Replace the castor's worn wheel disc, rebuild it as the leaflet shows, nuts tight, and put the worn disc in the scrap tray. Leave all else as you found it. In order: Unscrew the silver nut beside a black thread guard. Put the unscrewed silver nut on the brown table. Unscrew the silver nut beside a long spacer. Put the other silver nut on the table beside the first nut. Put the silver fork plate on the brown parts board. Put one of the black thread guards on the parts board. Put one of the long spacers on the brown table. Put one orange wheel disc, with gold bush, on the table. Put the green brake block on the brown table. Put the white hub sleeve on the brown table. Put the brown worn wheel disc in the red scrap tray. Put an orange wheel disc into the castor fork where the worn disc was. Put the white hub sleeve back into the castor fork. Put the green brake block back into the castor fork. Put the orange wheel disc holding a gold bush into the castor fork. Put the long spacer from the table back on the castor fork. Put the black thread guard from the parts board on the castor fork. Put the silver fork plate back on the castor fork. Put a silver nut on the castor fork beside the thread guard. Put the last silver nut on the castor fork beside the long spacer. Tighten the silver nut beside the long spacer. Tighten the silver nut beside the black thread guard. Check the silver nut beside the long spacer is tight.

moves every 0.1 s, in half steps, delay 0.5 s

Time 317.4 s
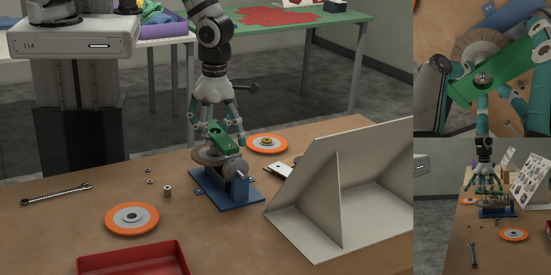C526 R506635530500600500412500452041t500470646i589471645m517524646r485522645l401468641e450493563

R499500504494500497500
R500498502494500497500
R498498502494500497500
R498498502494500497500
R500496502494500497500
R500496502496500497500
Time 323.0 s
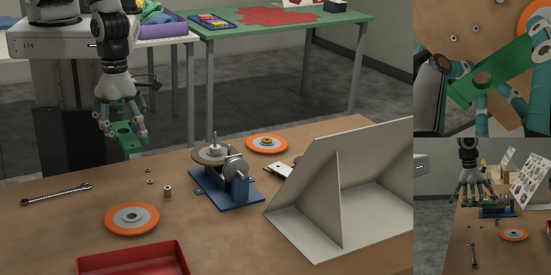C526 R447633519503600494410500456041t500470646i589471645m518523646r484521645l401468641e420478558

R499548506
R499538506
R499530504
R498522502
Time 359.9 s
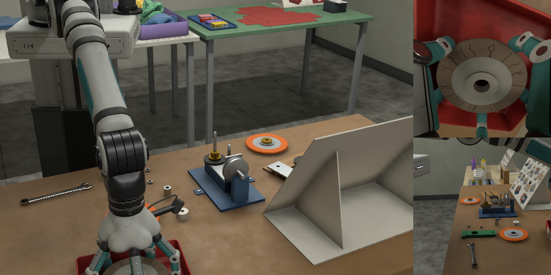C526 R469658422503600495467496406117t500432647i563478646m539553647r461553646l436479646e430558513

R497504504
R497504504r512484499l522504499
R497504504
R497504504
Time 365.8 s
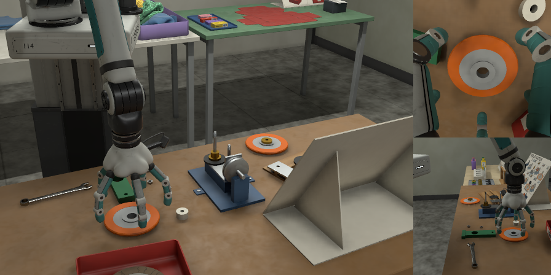C526 R460656480500600500480500402142t500421647i575476647m546564647r454564647l425476646e433508529

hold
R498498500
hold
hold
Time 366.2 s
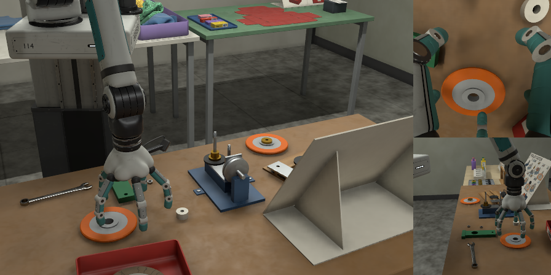C526 R460657480500600500480500402142t500421647i575476647m546564647r454564647l425476646e433509529

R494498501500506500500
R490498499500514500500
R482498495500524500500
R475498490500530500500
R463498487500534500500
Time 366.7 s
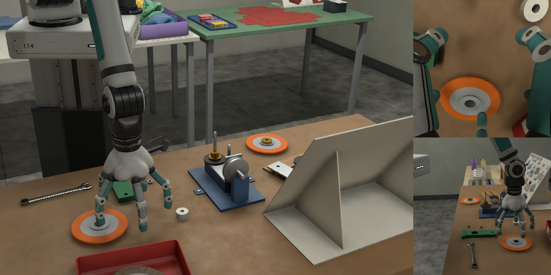C526 R460657479500600500480500402142t500421647i575476647m546564647r454564647l425476646e433509528

R456500484500534500500
R454500481500534500500
R454502481500534500500
R460500486500534500500
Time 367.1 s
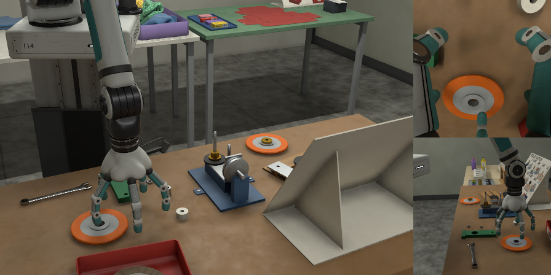C526 R458657478500600500468500405142t500421647i575476647m546564647r454564647l425476646e431509527

R469500492500534500500
R478498495498526500500
R486498496498518500500
hold
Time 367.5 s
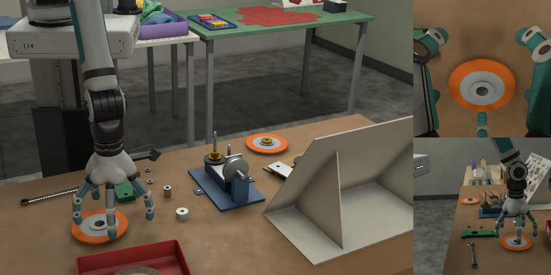C526 R449658474500600500445500417142t500421647i575476647m546564647r454564647l425476646e426510525

hold
R498498502
hold
hold
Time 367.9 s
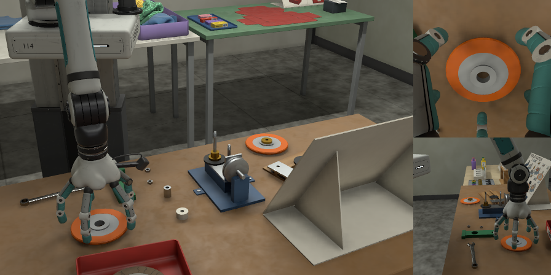C526 R443658472500600500428500431142t500421647i575476647m546564647r454564647l425476646e423509524

R500502502
R500504502
R500508502
R498510502
R498510502
R498508502
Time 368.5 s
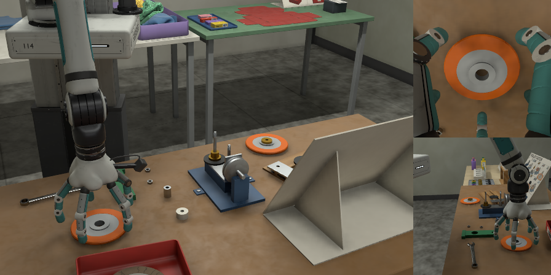C526 R443658472500600500426500432142t500421647i575476647m546564647r454564647l425476646e423510523

R498506502
R498506502
R498506502
R496506501
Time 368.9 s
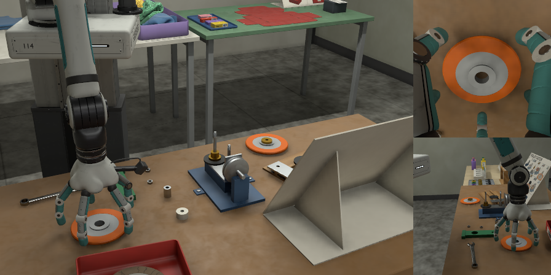C526 R443660472500600500426500432142t500421647i575476647m546564647r454564647l425476646e423511523

R496506501
R498506502
R500504502
hold
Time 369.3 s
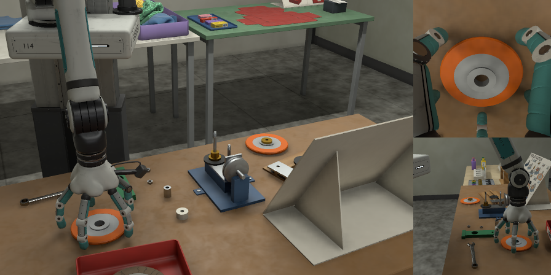C526 R443662472500600500426500432142t500421647i575476647m546564647r454564647l425476646e424513522

hold
Rt500503500i499501500m500499500r501499500l502501500
Rt500507500i495502500m498497500r503496500l505502500
Rt500506500l506502500
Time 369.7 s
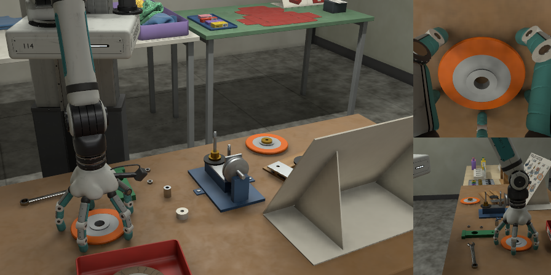C526 R443664472500600500426500432142t500421647i575476647m546564647r454564647l425476646e424514521

Ri495502500m498497500r503496500l506502500
Ri495502500m498496500r503496500l506502500
Rt500501500i495502500m498496500r503496500l506502500
Rt500502500i495501500m497496500r503495500l506502500
Rt500503500i495501500m497496500r503495500l506502501
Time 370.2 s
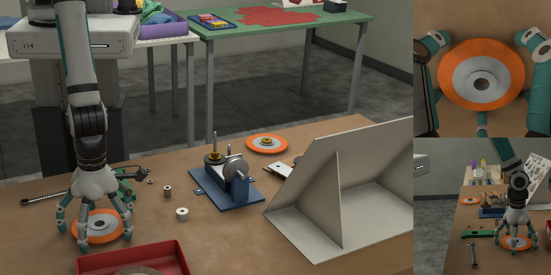C526 R443664472500600500426500432134t500426647i571477646m545562647r456561647l430477646e424514521

Rt500503500i499500500m497496500r503495500l501500501
Rt500503500m497496500r504495500
Rt500503500m497496500r501500500
Rt500501500i497501500m498498500r502498500l503501500
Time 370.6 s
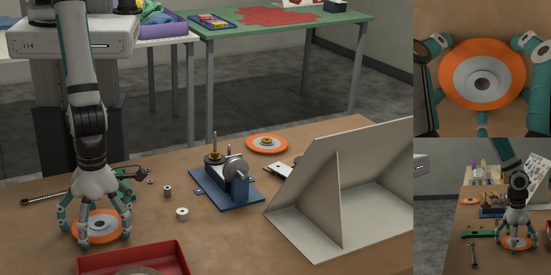C526 R443664472500600500426500432127t500428647i566479646m543558647r459557646l435479646e424514521

R500498502t500507500i487504500m493491500r507490500l512504500
Rt500513500i478507500m487483500r513481499l521507499
Rt500517500i474508499m485479499r516478498l525508498
Rl525508498
Rm486481499
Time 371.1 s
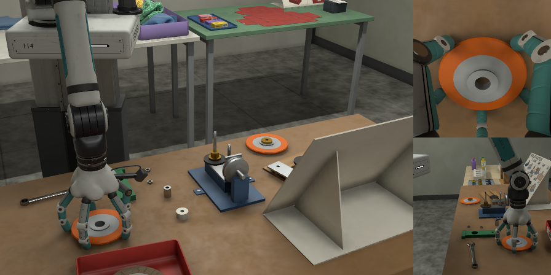C526 R443664472500600500426500432119t500432647i565479646m540555646r461554646l436479646e424514521

Rr515479498
Rl525509498
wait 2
R498492502
R499484504
R499472504
R499462504
R505450507
R510442512
R519432521
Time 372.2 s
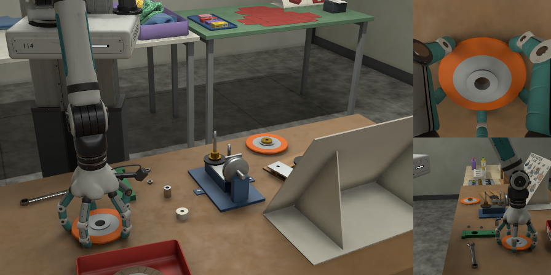C526 R443663472500600500426500432117t500432647i564479646m539554646r461553646l437479646e424513522

R526426530
R533420537
R539418540i476509498r514478498
R540420542
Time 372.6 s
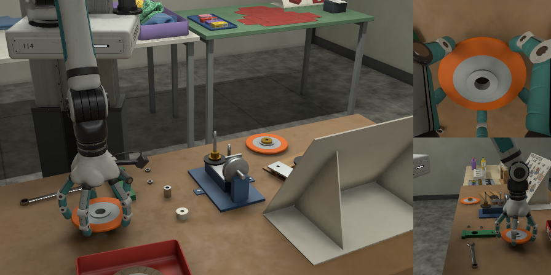C526 R445653473500600500426500432117t500432647i564479646m539554646r461553646l437479646e423506526

R542424544
R550436547
R557450551
R563474557502500500500
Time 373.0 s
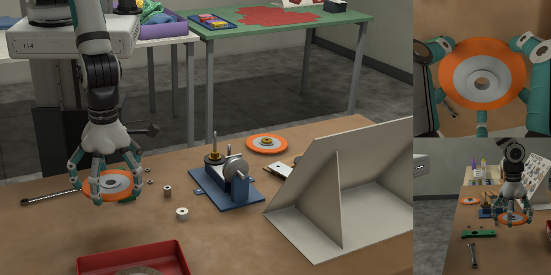C526 R452637480500600499426500432117t500432647i564479646m539554646r461553646l437479646e424494537

R564492560
R566500564
R570498562l524510498
R568494562
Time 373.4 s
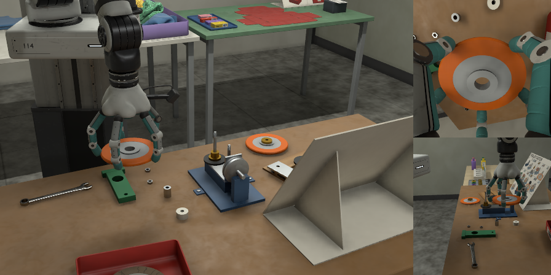C526 R463623490500600499426500432117t500432647i564479646m539554646r461553646l437479646e425486549

R566492560
R564494562
R566498564
R566502562
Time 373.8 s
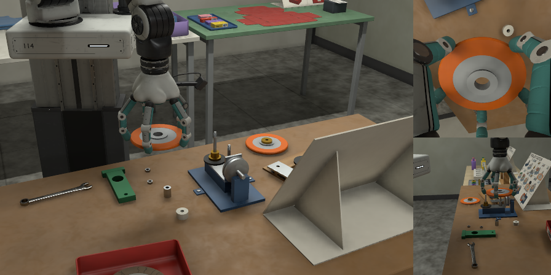C526 R478623503499600500426499432117t500432647i564479646m539554647r461553646l437479646e432485555

R562506559
R553510554
R542514544
R526522530
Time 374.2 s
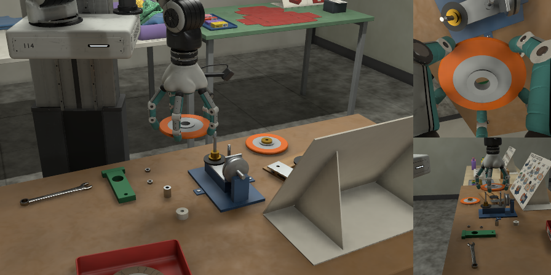C526 R493622516499600500426499432117t500432647i564479646m539554647r461553646l437479646e438485560

R514528516i476507499l524511498
R505522509
R501514504
hold
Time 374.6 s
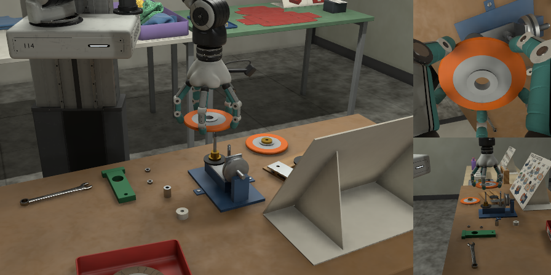C526 R505625527499600500426499432117t500432647i564479646m539554647r461553646l437479646e445488564

hold
hold
R495500503
R497504504
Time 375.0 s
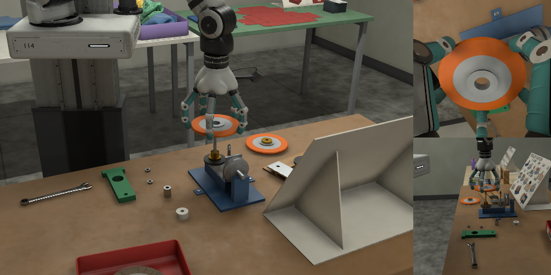C526 R507630529500600500426500432117t500432647i564479646m539554647r461553646l436479646e448491564

R497508504
R497508504
R497508504
R500508502
R500508502
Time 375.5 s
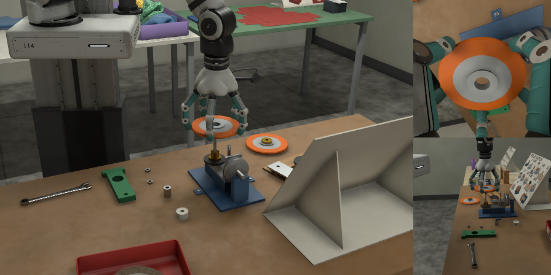C526 R507630529500600500426500432117t500432647i564479646m539554647r461553646l436479646e449491563

R498508502
R498510502
R498510500
R498508500
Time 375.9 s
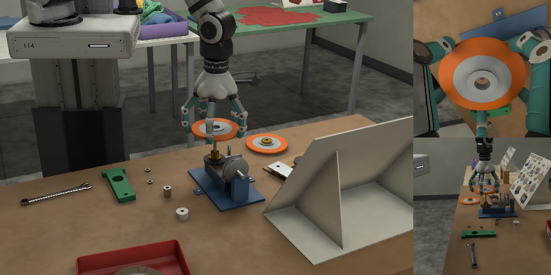C526 R507633530500600500426500432117t500432647i564479646m539554647r461553646l436479646e450492563

R498508502i476508498r513477498
R498510502
R498510502
R498510502
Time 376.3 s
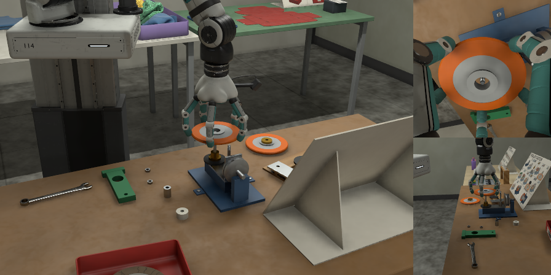C526 R507635530500600500426500432117t500432647i564479646m539554647r461553646l436479646e451494562

R500508502
R500508502
R498508502
R497510504
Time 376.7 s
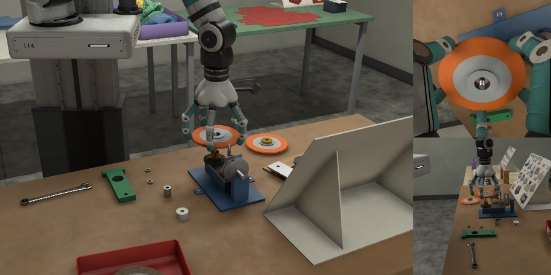C526 R507638530500600500426500432117t500432647i564479646m539554647r461553646l436479646e452495562

R498510502
R498508502
R496508501
R496508501
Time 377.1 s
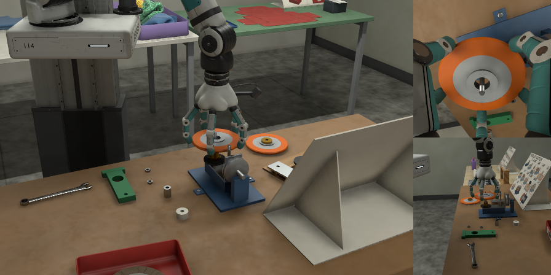C526 R508640530500600500426500432117t500432647i564479646m539554647r461553646l436479646e454497561

R498508502
R498504502
R498502502
hold
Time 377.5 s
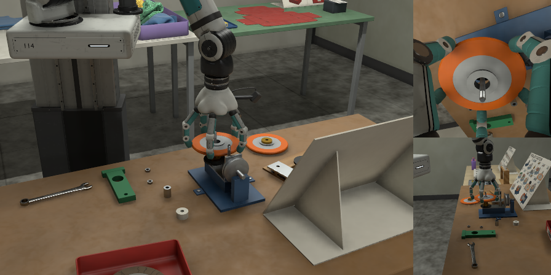C526 R508643530500600500426500432117t500432647i564479646m539554647r461553646l436479646e455498560

hold
R498496502
hold
R496500501
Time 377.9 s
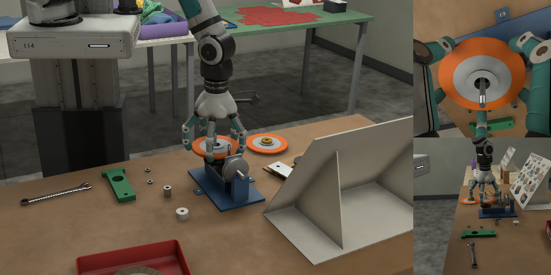C526 R507645530500600500426500432117t500432647i564479646m539554647r461553646l436479646e455499560

R496502501
R496504501
R498504502
R498504500
R500504500
R500504502
